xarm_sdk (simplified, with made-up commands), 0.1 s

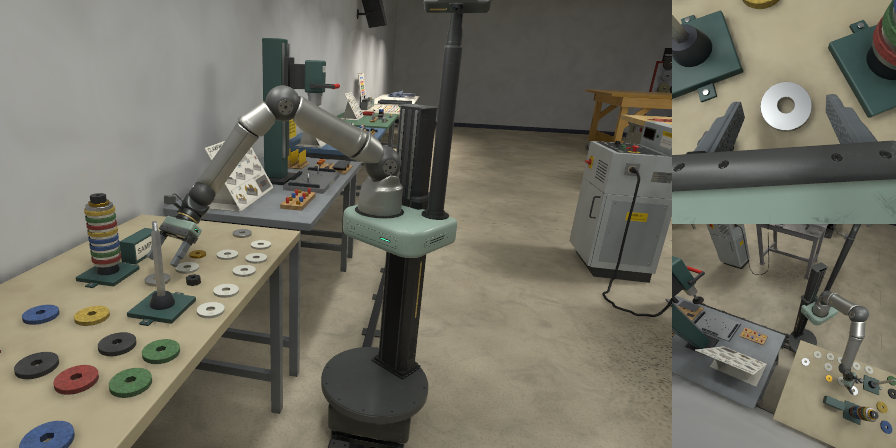R 696 -228 61, 70 21 -68, 28 -96 0, 84. Base. Camera 1192 971 601, -66 -68 -33, -72 69 3
arm.set_servo_cartesian([695.6, -227.8, 60.9, -179.8, -47.1, 16.4])
arm.set_gripper_position(649)
base.move(0.0, 0.0, 0.0)

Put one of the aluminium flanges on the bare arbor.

arm.set_servo_cartesian([704.4, -225.0, 54.9, -179.9, -47.1, 16.5])
base.move(-0.1, 0.0, 0.0)
